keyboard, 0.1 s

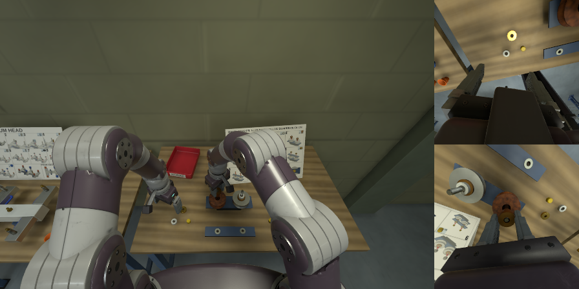R 2 692 426, 0 100 0, -76 0 -65, 35. L -194 667 348, 1 100 1, 90 0 -43, 94. Base. Camera 835, 0 70 72, 100 0 0

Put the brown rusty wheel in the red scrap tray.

R> d1 r16 s1 x35 L> d1
